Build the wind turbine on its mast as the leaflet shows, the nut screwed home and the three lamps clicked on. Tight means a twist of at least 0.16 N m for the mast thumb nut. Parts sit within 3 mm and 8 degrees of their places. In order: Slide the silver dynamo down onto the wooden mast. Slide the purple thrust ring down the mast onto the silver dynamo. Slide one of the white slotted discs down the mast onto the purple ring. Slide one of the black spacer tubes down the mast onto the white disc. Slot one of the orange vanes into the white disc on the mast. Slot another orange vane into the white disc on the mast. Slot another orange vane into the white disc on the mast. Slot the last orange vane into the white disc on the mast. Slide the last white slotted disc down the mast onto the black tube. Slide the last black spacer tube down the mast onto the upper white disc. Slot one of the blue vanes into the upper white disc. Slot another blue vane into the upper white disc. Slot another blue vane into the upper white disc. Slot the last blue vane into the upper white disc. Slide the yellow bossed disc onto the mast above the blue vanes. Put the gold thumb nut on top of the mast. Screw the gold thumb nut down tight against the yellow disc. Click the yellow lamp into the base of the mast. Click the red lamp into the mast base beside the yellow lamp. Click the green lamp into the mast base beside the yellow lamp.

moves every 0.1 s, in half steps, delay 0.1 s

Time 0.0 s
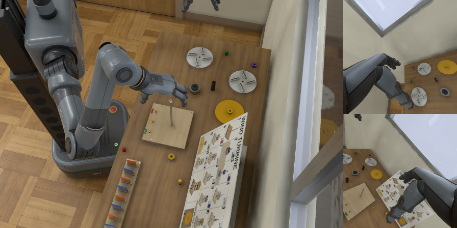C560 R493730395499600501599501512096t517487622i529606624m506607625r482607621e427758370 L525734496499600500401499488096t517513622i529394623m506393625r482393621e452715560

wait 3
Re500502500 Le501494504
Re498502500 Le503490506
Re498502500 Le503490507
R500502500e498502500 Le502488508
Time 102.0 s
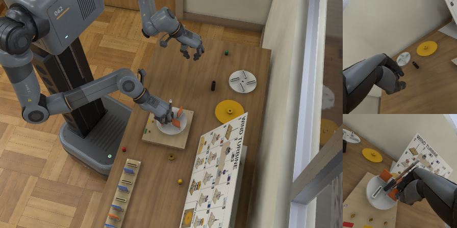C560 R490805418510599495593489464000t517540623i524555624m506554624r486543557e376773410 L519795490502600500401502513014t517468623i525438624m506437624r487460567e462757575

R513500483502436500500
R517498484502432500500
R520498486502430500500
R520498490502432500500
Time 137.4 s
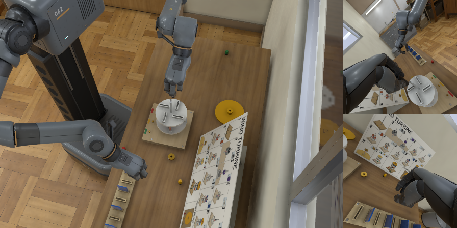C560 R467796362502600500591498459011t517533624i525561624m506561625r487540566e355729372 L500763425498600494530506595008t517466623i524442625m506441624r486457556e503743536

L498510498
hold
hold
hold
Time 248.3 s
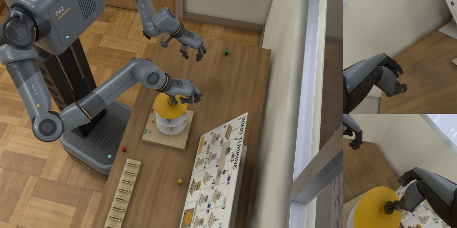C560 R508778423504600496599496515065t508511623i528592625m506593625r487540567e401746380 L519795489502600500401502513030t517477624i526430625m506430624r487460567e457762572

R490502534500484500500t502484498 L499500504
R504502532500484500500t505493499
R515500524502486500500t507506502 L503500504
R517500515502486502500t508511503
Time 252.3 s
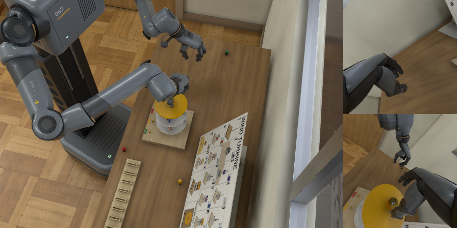C560 R501779431504600502546497589080t513495622i528592625m506593625r487540567e408735376 L519795489502600501401502513030t517477624i526430625m506430624r487460567e457762572

R491500528500486502500t506503501 L501500504
R503500526500484500500t503505501
R510498520500484500500t501508501
R515498513500486500500t497510501
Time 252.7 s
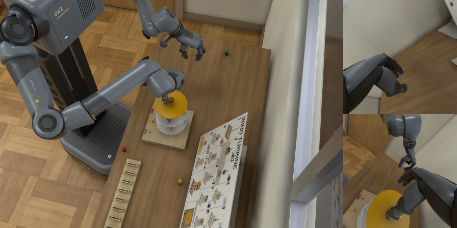C560 R499779436503600502536497593083t523492623i528592625m506593625r487540567e411734377 L519795490502600500401502513030t517477624i526430625m506430624r487460567e457762573

R518498511502484500500t497511501
R524498506502484500500t495513501 L503502504
R526498499500482500500t491514501
R525498491500482498500t487515501
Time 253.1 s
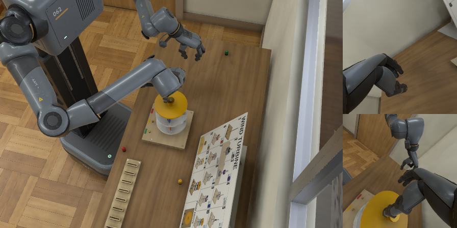C560 R500779436501600503527497596081t532494622i528592625m506593625r487540567e415734379 L518795490502600501401502513030t517477624i526430625m506430624r487460567e457762573

R520498488500482498500t482515501
R515498483500480498500t479512501
R508498480502478498500t477510501
R502500481502480498500t475507500
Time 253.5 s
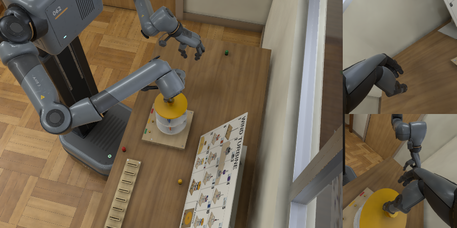C560 R499779434500600503517497599070t534505623i528592625m506593625r487540567e416733379 L518794490502600500401502513030t517477624i526430625m506430624r487460567e457762573

R497502486500480498500t473502500
R495502493498480498500t476498499
R496502499500480498500t478494499
R497504505500480500500t479492498 L506504497
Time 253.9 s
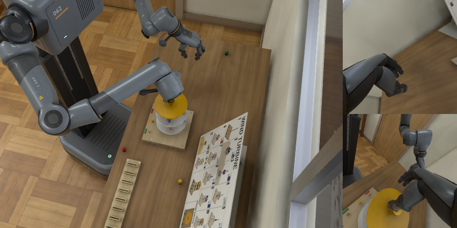C560 R495779433500600503506497600064t523511625i528592625m506593625r487540567e414733378 L518795490502600500401502513030t517477624i526430625m506430624r487460567e457762573

R500502510500480500500t480491497 L506502497
R507502515500480500500t482491497
R515500515500480498500t483493496
R523498514500480498500t483495497
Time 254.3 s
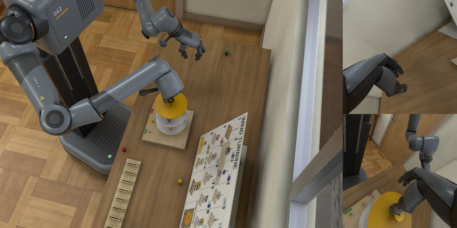C560 R492779436499600503495497600074t518502624i528592625m506593625r487540567e417733380 L518794490502600501401502513030t517477624i526430625m506430624r487460567e457762572

R531498512502480498500t483497497
R536498507502478498500
R536498499500478498500t479500497 L509506502
R537498493499476496500t476500497 L509506504
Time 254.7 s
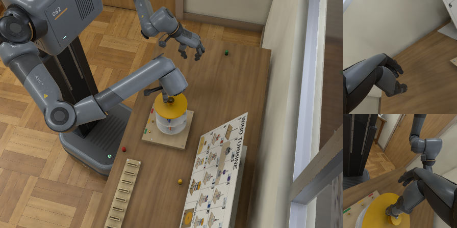C560 R493779437497600503486497599076t527499623i528592625m506593625r487540567e421732382 L518794489502600501401502513030t517477624i526430625m506430624r487460567e457762572

R536500487501474496500
R535500481501474496500
R531502472501474496500t471494497
R524502465502474498500t471493497
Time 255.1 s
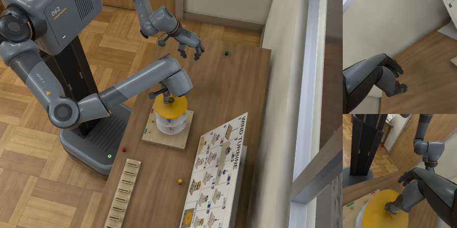C560 R494779433498600502475497597075t528500623i528592625m506593625r487540567e423731383 L517794490503600500401502513030t517477624i526430625m506430624r487460567e457762573

R512502467500478502500t495503501i500497500m500495500 L511506502
R504500460t511503502i499491499m500489499e508484498 L500500502
R499496464t512502502i499491500m500489500 L493496495
R497498476i500497500m500495500
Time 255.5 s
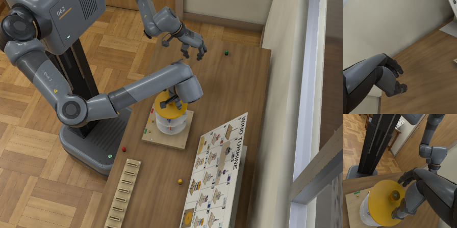C560 R498780425498600502464497593069t513499623i527585625m506585624r487540567e426728384 L519795491502600500401502513030t517477624i526430625m506430624r487460567e457762573

R500500492t502501500m500500501 L499500496
Rt501508501i500497500m500498500r500500499 L504502499
Rt500503500i500498500r500500501
Rt500506500i500496500m500494500r500500501 L498500502
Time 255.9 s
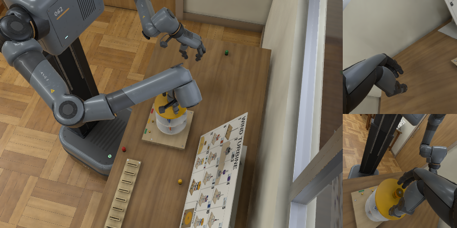C560 R498779423498600503464497593062t517503624i527582625m506581625r487540566e425728384 L519795489502600500401502513030t517477624i526430625m506430624r487460567e457762572

R498498502t500510500i500495500m500495500 L496498503
Rt500512500m500495500
R502500502t500511500i500495500r500500499 L500500502
Rt500506499i500495499m500495499
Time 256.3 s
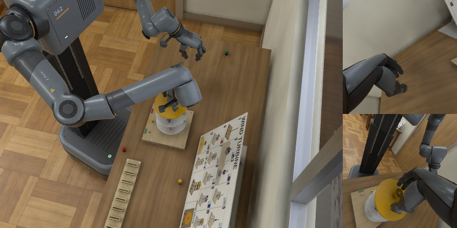C560 R498779423498600502464497593046t517514624i526577625m506575625r487540567e426728384 L519795490502600500401502513030t517477624i526430625m506430624r487460567e457762572

Rt500500499i500498500m500500499
Rt500501500i500499500m500501500
Rt500507500i500496500m500497500r500500499
Rt500502501i500497500m500499501r500500501
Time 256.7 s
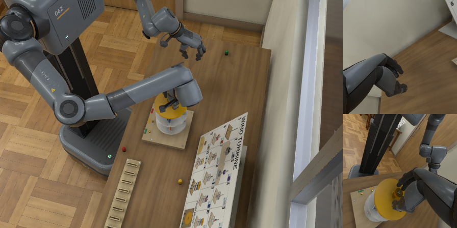C560 R498779424498600502464497593040t517517623i526574625m506574624r487540566e426728384 L519795490502600500401502513030t517477624i526430625m506430624r487460567e457762573

Rt500504500i499495500m500496500r500500501
Rt500504500i500495500m500495500
Rt500505500i499494500
Rt500504500i499494500m500495500
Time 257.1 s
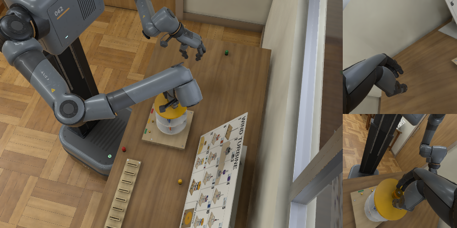C560 R498779424498600502464497593028t517523624i525568625m506568624r487540567e426728384 L519795490502600500401502513030t517477624i526430625m506430624r487460567e457762573

Rt500504500i500499500m500495500
Rt500504500m500495500
Rt500501500i500497499m500499500
Rt501509498i499492498m500496498r500500498
Rt501516495i499489497m500493496r500500497
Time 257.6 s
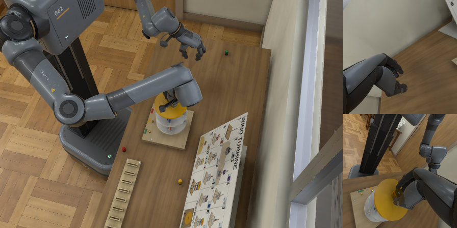C560 R498779424498600502464497593021t517527624i525565625m506564625r487540567e426728384 L519795490502600500401502513030t517477624i526430625m506430624r487460567e457762573

Rr500500497
Rt501516495i499489497m500492497r500500497
R500500500r500500497
Rr500500497
Rt502516495i499488497m500491497r500500497
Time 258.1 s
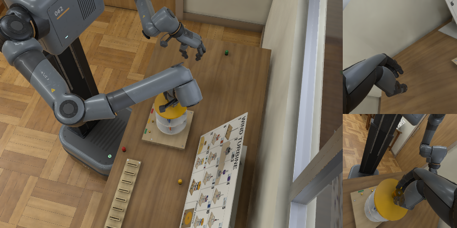C560 R498779424498600502464497593019t516528623i525565625m506564624r487540562e426728384 L519795490502600500401502513030t517477624i526430625m506430624r487460567e457762573

Rt502517495r500500497
R500500500500516500500t503521493i499487496m500490496
R500500500500544500500t503523493i499486496m500489496r500501498
R500500498500562498500t503523492i499486495
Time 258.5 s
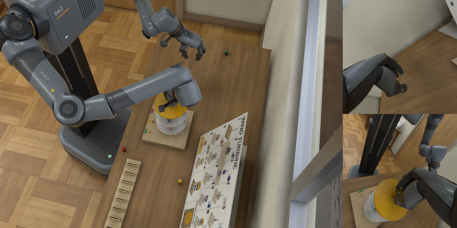C560 R498779424498600502473497596019t517528623i525564625m506563624r487540559e422729381 L519795490502600500401502513030t517477624i526430625m506430624r487460567e457762573

R498500500500570498500t503524492
R498500500500570500500t503526491i499485495m500488495r500501499
R500500500500570500500t504527490i499485495m500487494e437504470
R500500500500554500500r500501499
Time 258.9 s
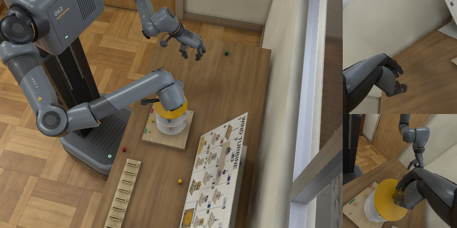C560 R498779424499600503524498597018t516528623i525563625m506563624r487542557e409732375 L519795490502600500401502513030t517477624i526430625m506430624r487460567e457762573

R500500500502526500500r500501499
hold
L502500500
hold
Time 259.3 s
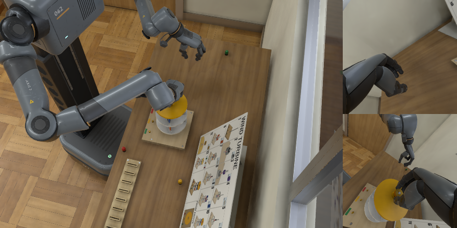C560 R498779424500600503541497591018t516528623i525563625m506563624r486543556e406732374 L519795490502600500401502513030t517477624i526430625m506430624r487460567e457762573

R500500500500514500500
R500500500498542500500
R500498500498560500500
R500498500500564500500
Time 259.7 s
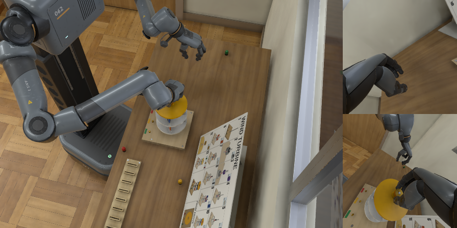C560 R498779424500600502558498581018t516528623i525563625m506563624r486543556e400733372 L519795490502600500401502513030t517477624i526430625m506430624r487460567e457762573

R500498502502550498500
R500498502502524498500
hold
hold
